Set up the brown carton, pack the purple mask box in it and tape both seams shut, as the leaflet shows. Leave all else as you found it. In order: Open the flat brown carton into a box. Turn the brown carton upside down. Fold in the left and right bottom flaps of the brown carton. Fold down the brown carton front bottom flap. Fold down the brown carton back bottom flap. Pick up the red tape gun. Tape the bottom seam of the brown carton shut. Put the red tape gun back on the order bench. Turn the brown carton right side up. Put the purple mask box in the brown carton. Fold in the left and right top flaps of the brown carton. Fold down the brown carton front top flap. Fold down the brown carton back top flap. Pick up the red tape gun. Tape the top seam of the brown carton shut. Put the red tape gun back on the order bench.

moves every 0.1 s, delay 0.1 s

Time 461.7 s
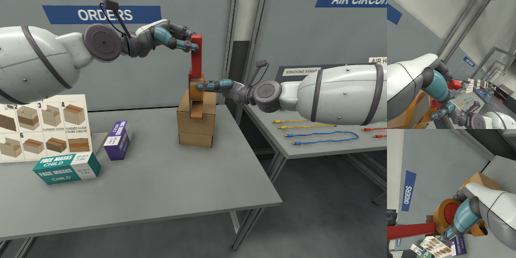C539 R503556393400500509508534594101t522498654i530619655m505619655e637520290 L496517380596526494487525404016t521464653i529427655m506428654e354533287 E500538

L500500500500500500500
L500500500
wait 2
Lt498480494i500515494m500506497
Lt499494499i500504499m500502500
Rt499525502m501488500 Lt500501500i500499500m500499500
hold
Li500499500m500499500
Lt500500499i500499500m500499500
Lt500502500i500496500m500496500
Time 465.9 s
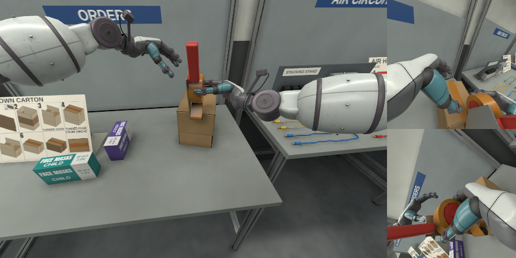C539 R502556388401501512512516598102t522496654i529619655m505619655e638522289 L475543410571570499486513402100t521502653i530382655m506382654e362529295 E500538

R497498491509501500500 L511535512500498510500
R498500491508501500500 L510534512500498509500
R498498491509502499500 L510531512500498508500e516496512
R498500490510501499500 L509530510499498508500
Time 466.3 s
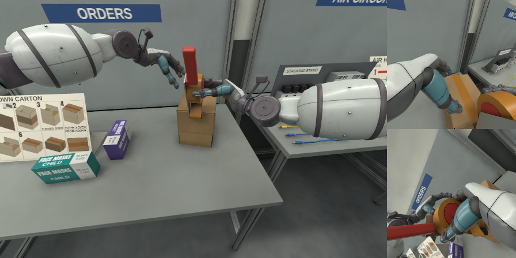C539 R501554384401500515515503599102t522496654i529619655m505619655e639523288 L479557415561579500487510401100t521503653i530382655m506382654e369527301 E500538

R497501490510500499500 L508524509499498507500
R498505491509500499500 L507522507499499506500
R498501491510500499500 L505516507500499505500
R498502491510500499500 L503511504
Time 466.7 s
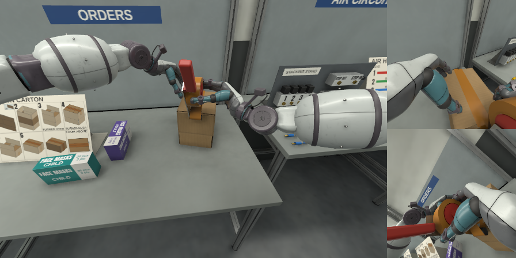C539 R500556381401500516516488598102t522496654i529619655m505619655e639528289 L483570419553585499488506401100t521503653i530382655m506382654e375528306 E500538

R498501491510500499500e500506501 L503508501501499502500
R498502491510500499500t502525503 L505512500e504501503
R498502491510500499500 L507517499
R499503492508500499500 L505515499
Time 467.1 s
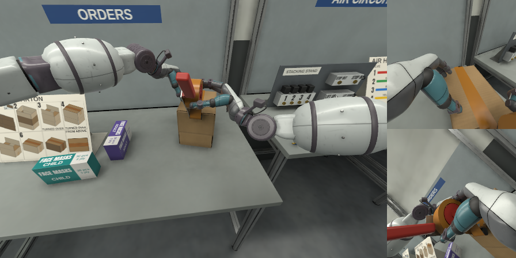C539 R500557377401500516516473595102t522496654i529618655m505619655e639530289 L484574420550586500489507401100t521503653i530382655m506382654e377528308 E500538

R499502493507500499500 L502511499
R498501494506500499500 L500506499
R498501495505500500500 L499504499
R499500497503500500500
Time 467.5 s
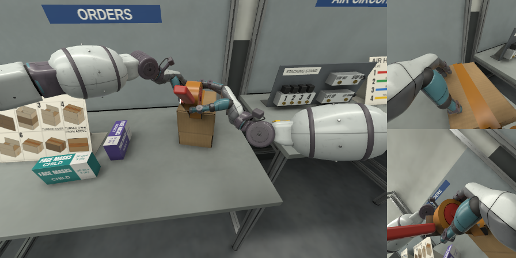C539 R499558374401501517515463591102t521496654i529618655m505619655e639533289 L485579420550586500489507401100t521503653i530382655m506382654e378530308 E500538

L500502500
hold
hold
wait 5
R500499502 L500503500m499500500
